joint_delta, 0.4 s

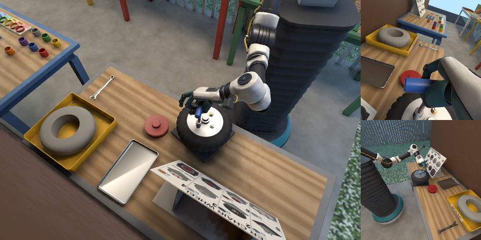R joints 36 9 63 -44 -96 114, 537 -454 213, 28 -31 -91, -48 -87 15, 2, tips 21 58 113, 20 45 82, 4 106 126, -6 34 56, -24 37 55. Torso joints 462. Base. Camera 961 -440 887, -51 -7 -86, -13 99 -1

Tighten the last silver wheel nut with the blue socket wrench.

R469505559513532439498t503519487i499498499m500500500r500501499l503501500 B500500500
